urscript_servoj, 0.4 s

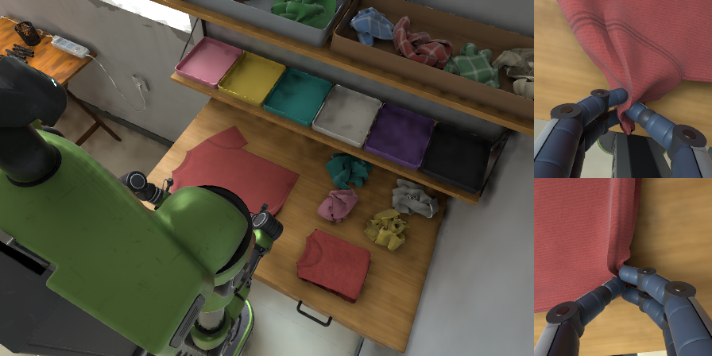R joints -3 -21 107 41 -76 85, 373 -138 806, 17 0 -99, -5 -100 -1, 0, tips 0 -6 145, 12 5 146, -12 5 146. L joints 10 -32 115 43 -80 76, 301 180 815, 17 0 -98, 11 -99 2, 0, tips 0 10 144, 12 -4 146, -12 -3 146. Torso joints 707. Base. Camera -33 -384 2017, 45 22 -86, 46 -89 1
servoj([-0.0463, -0.3592, 1.8718, 0.7160, -1.3236, 1.4915]) # right
rq_move(255) # right
set_thumb([0.000, -0.006, 0.145]) # right
set_index([0.012, 0.005, 0.146]) # right
set_middle([-0.012, 0.005, 0.146]) # right
servoj([0.1791, -0.5592, 2.0158, 0.7474, -1.3925, 1.3254]) # left
rq_move(255) # left
set_thumb([0.000, 0.010, 0.144]) # left
set_index([0.012, -0.004, 0.146]) # left
set_middle([-0.012, -0.003, 0.146]) # left
set_torso([0.707])
set_base([0.000, 0.000, 0.0000])

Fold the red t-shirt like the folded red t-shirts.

servoj([-0.0455, -0.3462, 1.8570, 0.7157, -1.3258, 1.4923]) # right
set_thumb([0.000, 0.025, 0.125]) # right
set_index([0.012, -0.018, 0.133]) # right
set_middle([-0.012, -0.018, 0.133]) # right
servoj([0.1752, -0.5466, 2.0054, 0.7460, -1.3941, 1.3330]) # left
set_thumb([0.000, -0.019, 0.127]) # left
set_index([0.012, 0.018, 0.133]) # left
set_middle([-0.012, 0.020, 0.133]) # left
set_base([-0.093, 0.000, 0.0000])
